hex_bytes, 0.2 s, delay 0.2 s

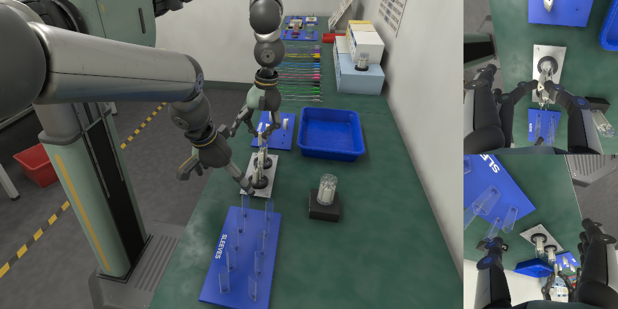R -28 464 561, 24 93 28, -75 0 66, 126, tips 0 -75 145, 23 74 147, 0 74 147, -23 74 147. L 69 447 732, -7 100 3, 97 7 -24, 7, tips 0 14 144, 23 -78 145, 0 -10 146, -23 -77 145. Base. Camera 568, -2 58 81, 100 3 0

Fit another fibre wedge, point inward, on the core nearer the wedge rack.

8008008008008008000008008008008008008008008008008008008007FC805833800800800FFF800800800800800800800800800800800800800800800
